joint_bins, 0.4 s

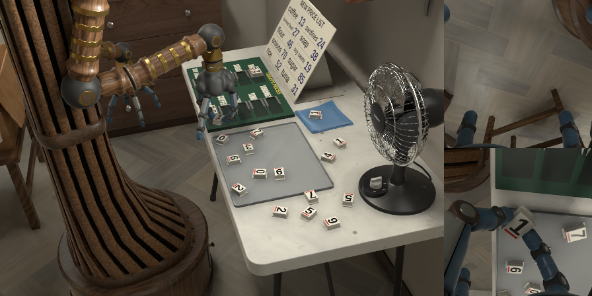R joints 9 -26 -15 125 -7 -101 56, 339 -182 817, 0 -1 -100, 60 -80 1, 24, tips 0 -22 178, 128 0 171, 0 22 178, -128 0 171. L joints -1 -30 23 89 13 -62 65, 198 419 567, 0 0 -100, 0 -100 0, 195, tips 0 110 179, 110 0 179, 0 -110 179, -110 0 179. Torso joints 508. Base. Camera -242 -1572 1774, 31 75 -58, 90 -44 -8

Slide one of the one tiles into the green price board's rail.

126 147 83 110 118 123 227 11 128 129 128 121 128 131 128 127 128 135 128 132 128 128 128 128 128 128 128 255 128 128 128 128 128 128 128 128 128 128 128 128 128 128 128 128
